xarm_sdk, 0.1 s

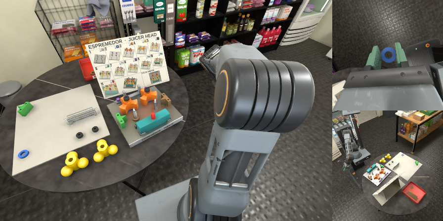R 384 -285 232, -11 -61 -78, -98 18 0, 36. Base. Head -20 49. Camera 13 139 665, 62 -23 -75, -35 -94 0
arm.set_servo_cartesian([384.5, -284.5, 232.0, -180.0, -38.5, -100.1])
arm.set_gripper_position(322)
base.move(0.0, 0.0, 0.0)
head.move(-20.2, 48.6)

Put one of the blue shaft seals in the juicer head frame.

arm.set_servo_cartesian([407.9, -245.3, 227.1, -180.0, -38.3, -95.4])
arm.set_gripper_position(0)
